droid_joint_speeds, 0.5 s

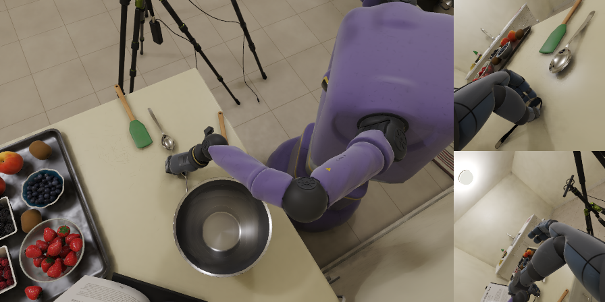R joints 105 34 -49 141 -136 81 -17, 404 -26 416, 27 96 4, 96 -27 -9, 83, tips 17 -11 104, 26 92 107, 7 92 107. L joints -47 128 34 100 -120 48 -95, 602 405 16, 2 5 -100, -92 -39 -4, 16, tips 17 -24 106, 26 -56 107, 7 -56 107. Torso joints 255. Camera 416 696 937, 6 -39 -92, -96 -28 5

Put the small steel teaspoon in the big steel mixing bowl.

[0.00, 0.00, 0.00, 0.00, 0.00, 0.00, 0.00, 0.00, 0.000, 0.000, 0.000, 0.000, 0.000, 0.000, 0.000, 0.000, 0.000, 0.02, -0.02, -0.01, 0.06, -0.04, 0.03, 0.04, 0.93, -0.001, -0.002, 0.000, 0.000, 0.006, 0.000, 0.000, 0.016, 0.000, 0.000]
